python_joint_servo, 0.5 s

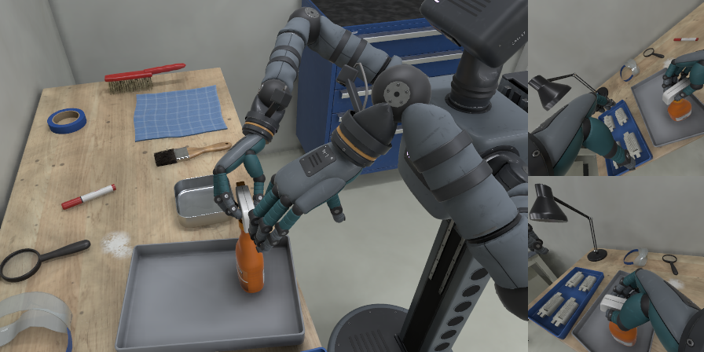R joints -59 145 67 105 85 -29 93, 490 48 214, -5 69 -72, 100 8 0, 19, tips 15 27 124, 21 61 125, 3 60 126, -12 58 122, -28 57 109. L joints 116 50 -68 100 85 -104 48, 441 196 320, 0 0 -100, -100 0 0, 96, tips 15 12 123, 21 -106 124, 4 -106 125, -13 -107 122, -28 -104 102. Torso joints 730. Camera 579 579 754, -17 -74 -65, -97 24 -1
right.servo_j([-1.029, 2.535, 1.164, 1.840, 1.480, -0.500, 1.616])
right.gripper.move(0.019)
right.move_thumb(0.015, 0.027, 0.124)
right.move_index(0.021, 0.061, 0.125)
right.move_middle(0.003, 0.060, 0.126)
right.move_ring(-0.012, 0.058, 0.122)
right.move_little(-0.028, 0.057, 0.109)
left.servo_j([2.027, 0.879, -1.193, 1.751, 1.489, -1.818, 0.839])
left.gripper.move(0.096)
left.move_thumb(0.015, 0.012, 0.123)
left.move_index(0.021, -0.106, 0.124)
left.move_middle(0.004, -0.106, 0.125)
left.move_ring(-0.013, -0.107, 0.122)
left.move_little(-0.028, -0.104, 0.102)
torso.move(0.730)

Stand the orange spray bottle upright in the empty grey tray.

right.servo_j([-1.028, 2.527, 1.162, 1.841, 1.492, -0.502, 1.601])
right.gripper.move(0.024)
right.move_thumb(0.015, 0.024, 0.125)
right.move_index(0.021, 0.065, 0.126)
right.move_middle(0.003, 0.064, 0.126)
right.move_ring(-0.013, 0.061, 0.122)
right.move_little(-0.028, 0.060, 0.109)
left.servo_j([2.027, 0.877, -1.194, 1.749, 1.488, -1.818, 0.838])
